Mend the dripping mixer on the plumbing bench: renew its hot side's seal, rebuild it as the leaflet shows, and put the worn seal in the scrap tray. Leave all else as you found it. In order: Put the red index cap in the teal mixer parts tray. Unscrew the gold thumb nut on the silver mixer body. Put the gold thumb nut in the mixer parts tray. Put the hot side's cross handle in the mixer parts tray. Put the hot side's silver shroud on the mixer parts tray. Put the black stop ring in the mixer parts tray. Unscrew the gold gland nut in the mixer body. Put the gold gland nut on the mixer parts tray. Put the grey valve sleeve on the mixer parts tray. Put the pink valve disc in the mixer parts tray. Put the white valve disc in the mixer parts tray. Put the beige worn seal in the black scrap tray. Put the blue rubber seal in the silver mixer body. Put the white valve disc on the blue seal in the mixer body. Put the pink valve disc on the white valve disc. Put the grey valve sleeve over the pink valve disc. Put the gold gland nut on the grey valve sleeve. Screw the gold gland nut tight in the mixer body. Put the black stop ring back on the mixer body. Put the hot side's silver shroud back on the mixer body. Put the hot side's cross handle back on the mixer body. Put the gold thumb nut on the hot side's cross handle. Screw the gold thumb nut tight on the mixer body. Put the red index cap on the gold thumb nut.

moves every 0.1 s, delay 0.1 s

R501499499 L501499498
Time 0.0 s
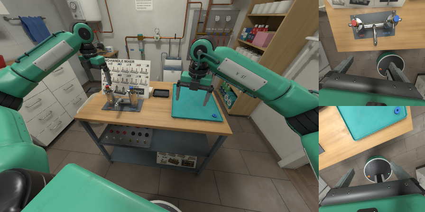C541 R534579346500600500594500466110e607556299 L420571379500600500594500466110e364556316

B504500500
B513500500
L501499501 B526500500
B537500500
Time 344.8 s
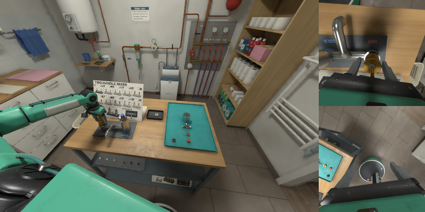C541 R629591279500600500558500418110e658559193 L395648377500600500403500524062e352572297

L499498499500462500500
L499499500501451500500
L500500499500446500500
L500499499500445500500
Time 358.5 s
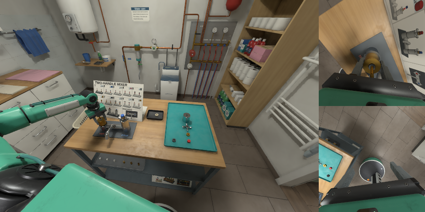C541 R629591279500600500558500418110e658559193 L395649377500600501574500567047e352572297

L500500498500547500500
L501500499500548500500
L501500499500548500500
L501500499500547500500
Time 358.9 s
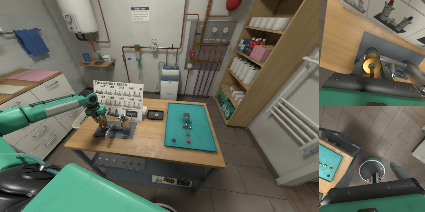C541 R629591279500600500558500418110e658559193 L395649377500600501600500503047e352572297

L501500499500547500500
L500500499500547500500
L500500499500548501500
L500500499500548501500
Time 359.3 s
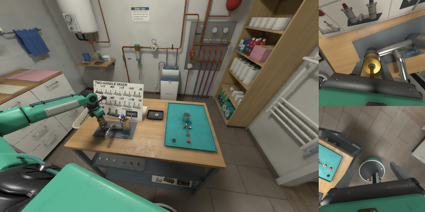C541 R629591279500600500558500418110e658559193 L395649377500600500578500438047e352572297

L500500499500547500500
L500500499500545500500
L501500499500538500500
L501500499500528500500
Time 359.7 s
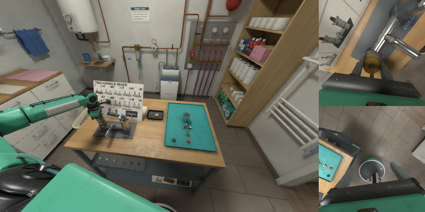C541 R629591279500600500558500418110e657559193 L394649377500600500522500402047e352573297

L501500499500515500500
hold
hold
L501500499500506500500
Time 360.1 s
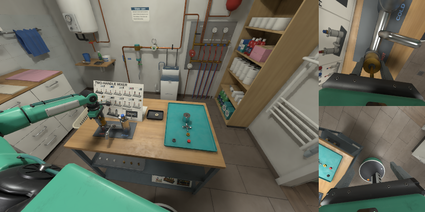C541 R629591279500600500558500418110e658559193 L395649377500600500503500400047e352573297

L501500499500513500500
L500500499500516500500
L500500499500515500500
L500500499500509500500
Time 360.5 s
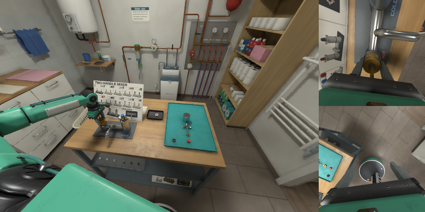C541 R629591279500600500558500418110e658559193 L395649377500600500484500401047e352573297

hold
hold
L501500499500507500500
L501500498500514500500
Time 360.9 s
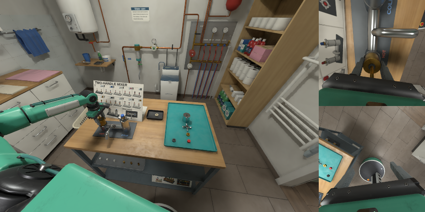C541 R629591279500600500558500418110e658559193 L395649377500600500478500403047e352573297

L501500499500516500500
L500500499500515500500
L500500499500510500500
hold
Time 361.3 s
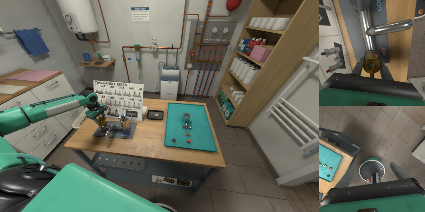C541 R629591279500600500558500418110e658559193 L395649377500600500457500410047e352573297

hold
L500500499500507500500
L500500499500514500500
L500500499500516500500
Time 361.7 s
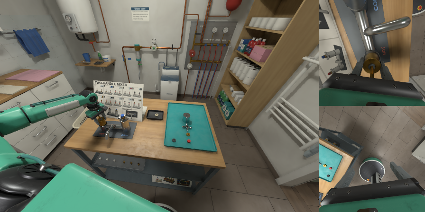C541 R629591279500600500558500418110e658559193 L395649377500600500450500413047e352573297

L500500499500516500500
L500500499500511500500
L500500499
hold
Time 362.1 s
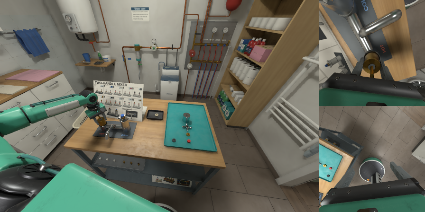C541 R629591279500600500558500418110e657559193 L395649377500600500435500424046e352573297

hold
L500500499500507500500
L500500499500513500500
L500499499500516500500
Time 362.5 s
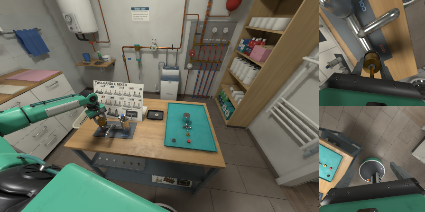C541 R629591279500600500558500418110e657559193 L395649377500600500431500428046e352573297

L500499499500517500500
L500499499500511500500
L501499499500505500500
hold
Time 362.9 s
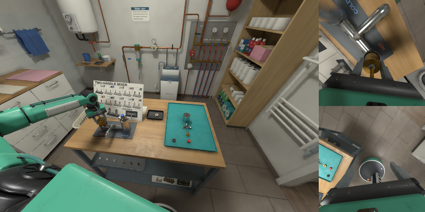C541 R629591279500600500558500418110e658559193 L395649377500600500420500440046e352573297

hold
L500499499500501500500
L500498499500500500518
hold
hold
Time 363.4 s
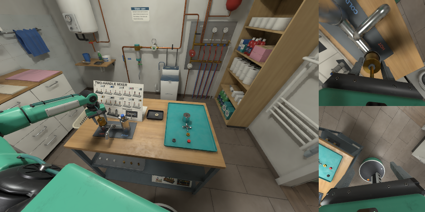C541 R629591279500600500558500418110e658559193 L395649377500600500420500440063e352573297

hold
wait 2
L500495499
L500489499500499500500
L500481499500492500500
